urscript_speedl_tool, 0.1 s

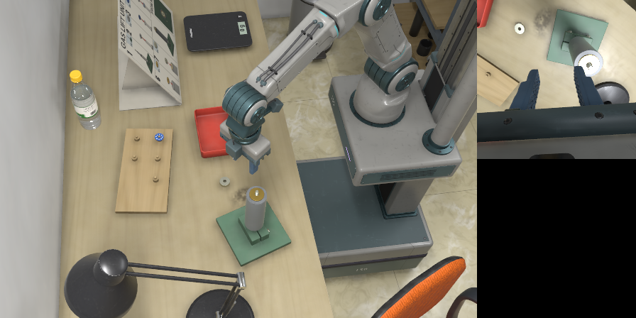R 38 1065 696, 4 100 5, 71 1 -70, 43. Camera 1341, 2 83 55, 100 -2 0

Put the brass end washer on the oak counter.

speedl(in_tool([-0.048, 0.166, 0.046, 0.01, -0.08, -0.09]), a=5)
rq_move(155)
